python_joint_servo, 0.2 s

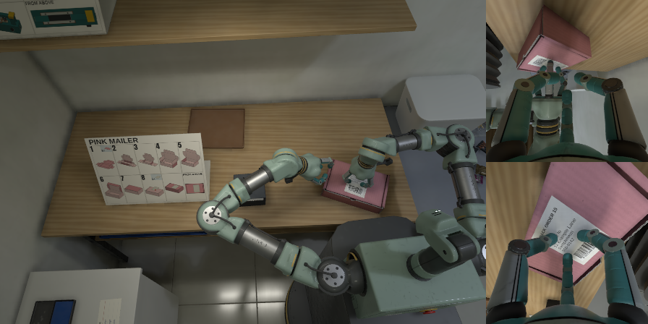R joints 96 14 -84 112 -127 121 84, 407 -11 81, 6 -5 -100, -89 46 -8, 38, tips 0 -26 147, 27 11 148, -21 14 147. L joints 100 62 -89 127 124 -57 -60, 427 121 153, 19 -70 -69, 78 53 -33, 27, tips 0 22 147, 19 -11 147, -19 -11 147. Torso joints 247. Base. Camera -106 439 1192, 50 -2 -86, -11 -99 -4
right.servo_j([1.673, 0.252, -1.471, 1.958, -2.215, 2.111, 1.465])
right.gripper.move(0.038)
right.move_thumb(0.000, -0.026, 0.147)
right.move_index(0.027, 0.011, 0.148)
right.move_middle(-0.021, 0.014, 0.147)
left.servo_j([1.750, 1.077, -1.555, 2.211, 2.163, -1.002, -1.054])
left.gripper.move(0.027)
left.move_thumb(0.000, 0.022, 0.147)
left.move_index(0.019, -0.011, 0.147)
left.move_middle(-0.019, -0.011, 0.147)
torso.move(0.247)
base.move(0.000, 0.000, 0.000)

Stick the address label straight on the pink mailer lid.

right.servo_j([1.652, 0.209, -1.458, 2.011, -2.229, 2.121, 1.554])
right.gripper.move(0.042)
right.move_index(0.029, 0.021, 0.150)
right.move_middle(-0.022, 0.013, 0.147)
left.servo_j([1.750, 1.077, -1.555, 2.210, 2.164, -1.002, -1.054])
left.gripper.move(0.028)
left.move_thumb(0.000, 0.022, 0.146)
left.move_index(0.019, -0.011, 0.146)
